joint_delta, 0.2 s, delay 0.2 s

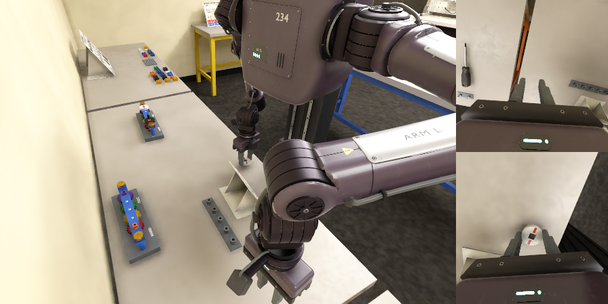R joints -53 36 -43 123 33 -59 106, 59 -147 27, 0 0 -100, -99 -12 0, 43. L joints 87 69 -102 105 -76 -5 125, 430 344 211, 0 0 -100, 0 -100 0, 28. Torso joints 875. Base. Camera 630 475 699, -49 -63 -60, -79 61 0

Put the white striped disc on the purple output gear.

R513556450596620444432490 L499499499499501499500500 T501 B500500500
